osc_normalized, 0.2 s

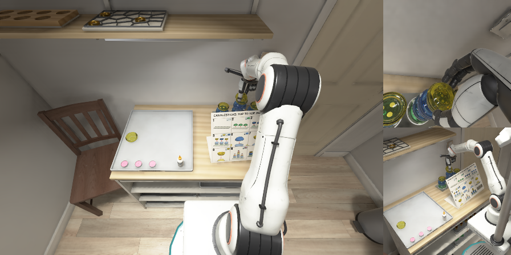R 789 -163 211, 0 0 -100, 86 -52 0, 65, tips 22 23 176, 34 110 178, 9 108 178, -15 61 80, -31 60 72. Base. Head 0 50. Camera 19 156 828, 64 0 -77, 0 -100 0

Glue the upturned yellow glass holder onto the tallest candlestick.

[0.003, -0.030, -0.016, -0.007, -0.012, -0.047, 0.27, 0.000, 0.000, 0.000, 0.000, 0.000, 0.000, 0.000, 0.000, 0.000, 0.000, 0.000, 0.000, 0.000, 0.000, 0.000, 0.000, 0.000, 0.000, 0.000, 0.000]
